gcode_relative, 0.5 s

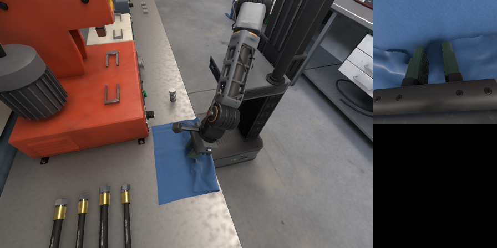R 430 445 21, 44 -1 -90, -3 -100 0, 24. Camera 525 728 578, -15 -58 -80, -97 24 1

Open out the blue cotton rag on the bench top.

G91 G1 X-0.5 Y0.5 Z0.0 A0.0 B0.0 C0.0 S11.4
